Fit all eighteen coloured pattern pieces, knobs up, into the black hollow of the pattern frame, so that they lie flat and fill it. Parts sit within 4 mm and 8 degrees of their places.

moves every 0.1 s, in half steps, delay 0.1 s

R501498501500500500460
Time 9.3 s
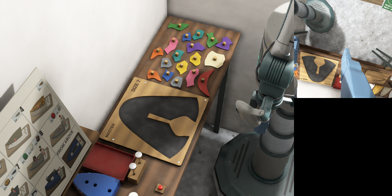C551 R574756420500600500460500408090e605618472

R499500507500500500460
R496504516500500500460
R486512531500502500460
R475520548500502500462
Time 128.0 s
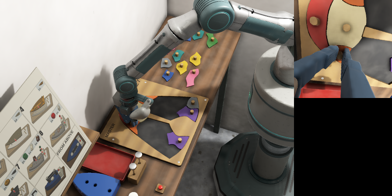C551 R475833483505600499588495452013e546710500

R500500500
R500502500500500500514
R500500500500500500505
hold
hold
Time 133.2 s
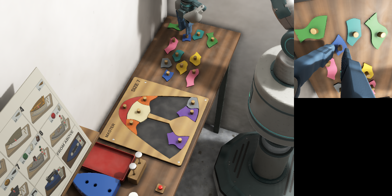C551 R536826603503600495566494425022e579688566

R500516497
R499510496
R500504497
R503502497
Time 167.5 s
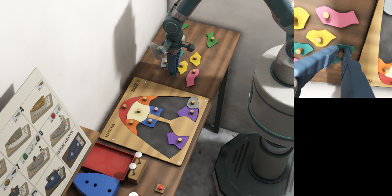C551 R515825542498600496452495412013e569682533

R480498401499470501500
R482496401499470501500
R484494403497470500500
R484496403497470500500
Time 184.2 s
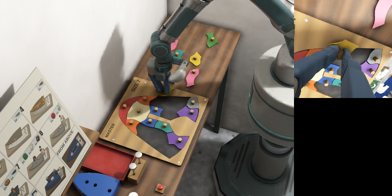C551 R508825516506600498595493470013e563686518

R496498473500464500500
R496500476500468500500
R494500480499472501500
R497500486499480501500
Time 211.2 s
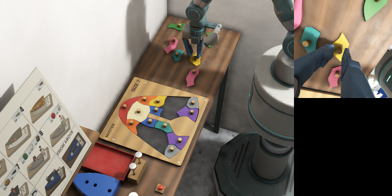C551 R544829569505600499594495468022e578680549

hold
hold
R503498497
R503502497
R501506496
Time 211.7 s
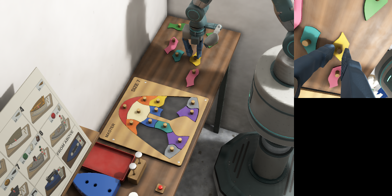C551 R544830568505600499594495468022e578680549

R500508497
R501508499
R503508500
R503508500
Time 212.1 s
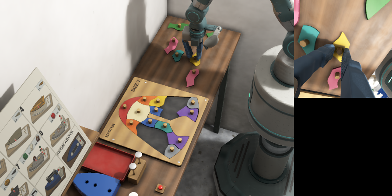C551 R544832568505600499594495468022e577681549

R501508499
R501508499
hold
R501502501
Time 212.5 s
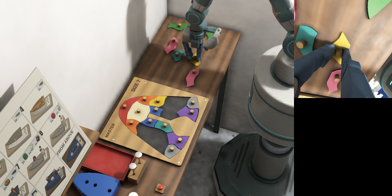C551 R544834568505600499594495468022e575683550

R500502500
hold
R501498499
hold
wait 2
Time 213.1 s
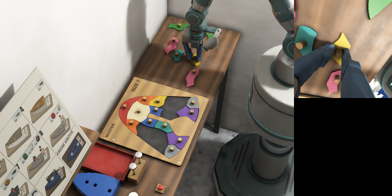C551 R544835568505600499594495468022e575683550

hold
hold
R501498499500500500488
hold
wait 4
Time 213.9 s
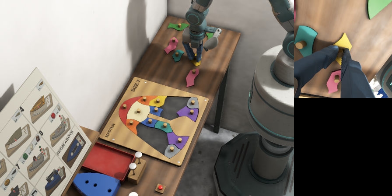C551 R544835568505600499594495468014e575683550

R501494499500500500496
R500490500500500500504
R501482499
R503474497
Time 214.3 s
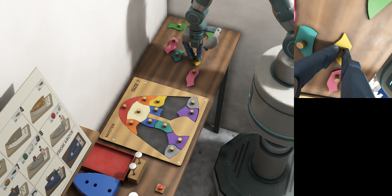C551 R544834568505600499594495468013e575683550

R503468497
R499466499
R497472494500504500500
R493482490500510500500
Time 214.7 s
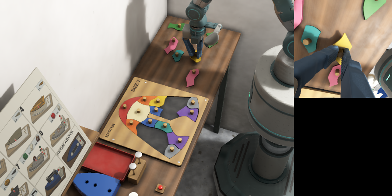C551 R544828568505600499594495468013e580679548

R487492482499518499500
R479496476499524499500
R472498469500530500500
R467498465499536501500
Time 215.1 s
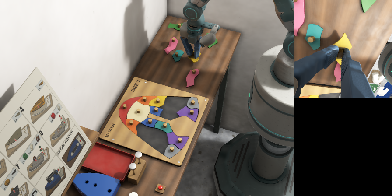C551 R541826564506600498590494456013e579678545

R467498462499538501500
R467498462500536500500
R467496462500536500500
R469498461499538501500
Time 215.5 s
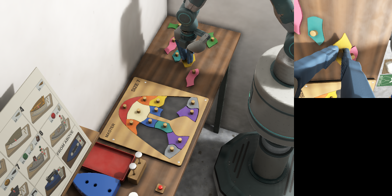C551 R533826557505600497574494433013e576679541

R467498459499538501500
R464498459499536501500
R466498458499536501500
R467500459500538503500
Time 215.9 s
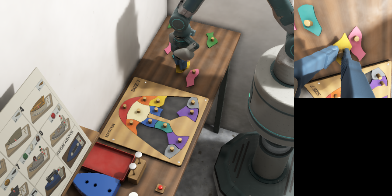C551 R526826548504600495552494415013e572681537

R471498461500538500500
R471496461500538500500
R471494458499536501500
R471494455499536501500
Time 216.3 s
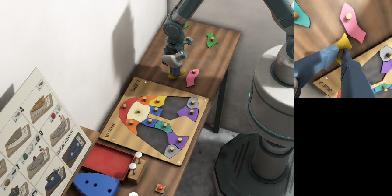C551 R518826539502600495525494403013e569682532

R470496454499538501500
R471500452499538501500
R473498454499536501500
R473496454500536500500
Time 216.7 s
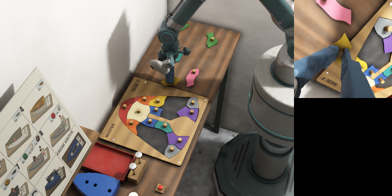C551 R512826529500600494497494400013e567683526

R473496454500538500500
R471498455499538501500
R473498456499538501500
R473496456499538501500
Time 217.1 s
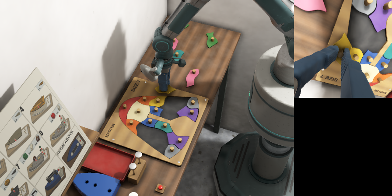C551 R505825518499600494469494405013e564685521

R473496454499536501500
R473496454500536500500
R474496452500538500500
R478498451499538501500
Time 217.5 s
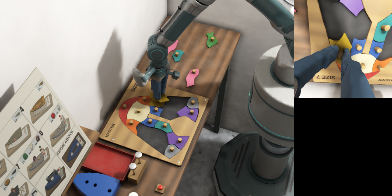C551 R499825508497600495443494418013e562688515

R480498449500536503500
R478498448500536503500
R478498448499538501500
R480500452499538501500
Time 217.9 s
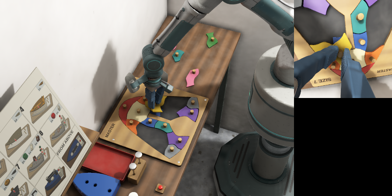C551 R493825497495600496422494437013e560690508

R484498453500538500500
R486496452500538500500
R484496448499536501500
R486498446499536501500
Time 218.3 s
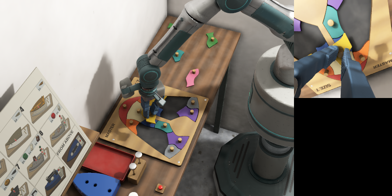C551 R489826486494600498407494463013e558693502

R487496451500532500500
R488496458500528500500
R493500470499520501500
R498502482499512501500
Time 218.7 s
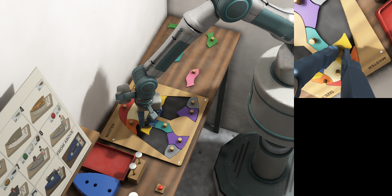C551 R485826475494600499401494486013e557697496

R500508492499506501500
R500514497
R501516501
R503512503500500500500
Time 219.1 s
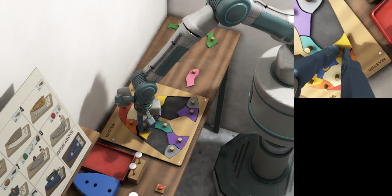C551 R485828472493600499401493492013e556699494

R503506503
R501502501
R501500501
hold
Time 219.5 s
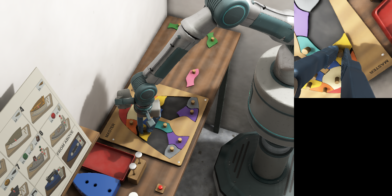C551 R484830473493600499400493492013e555700494

hold
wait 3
R503496503
hold
hold
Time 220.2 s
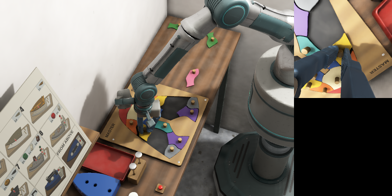C551 R484831473493600499401493492013e555700494

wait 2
R506498500
R507498501497500500500
R506500500
R504500501
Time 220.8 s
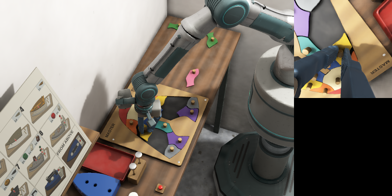C551 R485831473493600498401493492013e555700494

R503502500
R501502501
R501502501
R501500501
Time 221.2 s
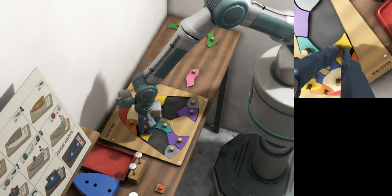C551 R485832473494600498400494492013e554700494

R501498501
R500498503500502500500
R499498504
R497498506500504500500
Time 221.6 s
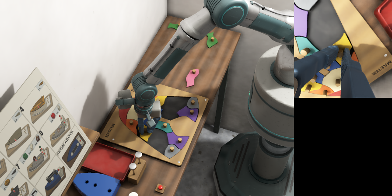C551 R485832473494600498400494493013e554701495

R497496506
R497496506
R499496504500502500500
R499498504500504500500
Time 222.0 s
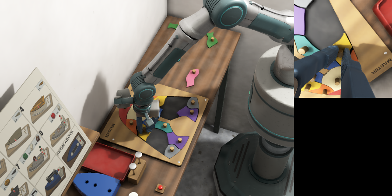C551 R484832474494600498400494495013e553701495

R499498504
R500498503500502503500
R499496501
hold
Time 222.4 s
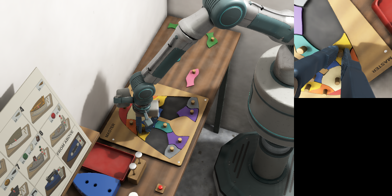C551 R483833475493600498400493497013e553701495

hold
R501496501500502500500
hold
hold
R500498503
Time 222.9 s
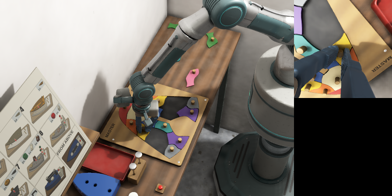C551 R483832475493600499400493498013e553701495

R499500501500500500514
R501500501500500500507
hold
hold
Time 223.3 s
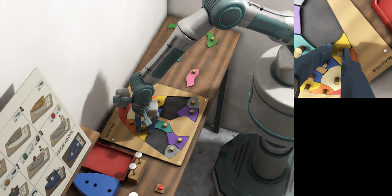C551 R483833475493600499400493498027e553702495

hold
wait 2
R500496500
R499492501
R501486501
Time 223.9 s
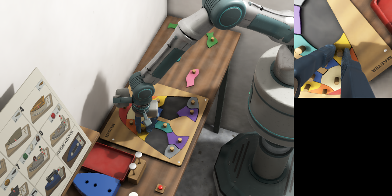C551 R482833475493600499400493498020e553702495

R503478503
R503470500
R501466501
R501476501
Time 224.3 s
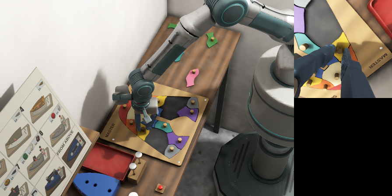C551 R482828475493600499400493498020e554700496

hold
hold
hold
R504490513500504500505
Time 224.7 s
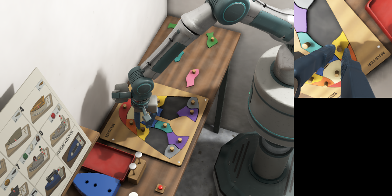C551 R482826475493600499400493498020e555698496

R506486528500508500500
R509490551500514500500
R515498571500518500497
R520496588500524500500
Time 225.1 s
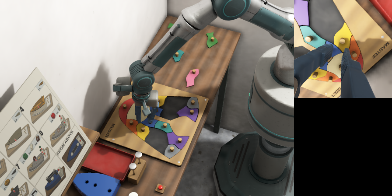C551 R483825483493600499400493506025e556696499

R526496599500528500500
R526498602500530500500
R526500602501530499500
R530500600501530499500
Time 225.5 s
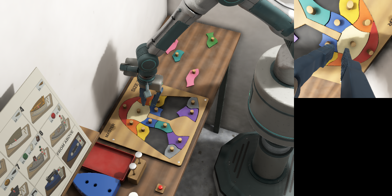C551 R488825504493600500404494527022e558692510

R537498599501530499500
R539496597503530500500
R537494596503530500500
R537496593501530499500
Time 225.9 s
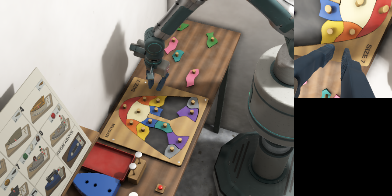C551 R495825526494600502412494548022e561688521

R536498592501530499500
R539498592501528499500
R539496592501528499500
R542498589501530499500
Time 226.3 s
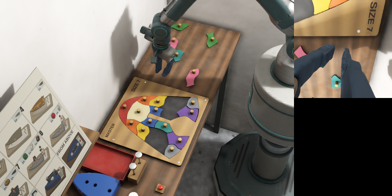C551 R503825546495600503425494566022e564686531

R544500586503530500500
R550502583503530500500
R554502582501530499500
R549500573501526499500
